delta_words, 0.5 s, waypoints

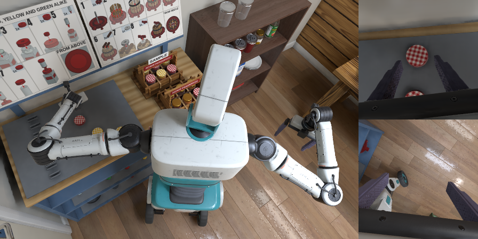R 619 1047 476, 0 100 0, 84 0 -54, 128. L -486 1171 713, -32 84 43, 80 0 60, 70. Base. Camera 2054, 7 88 48, 100 -8 0

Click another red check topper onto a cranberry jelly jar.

R right 0 L left 9 down 5 away 7 tipaway 0
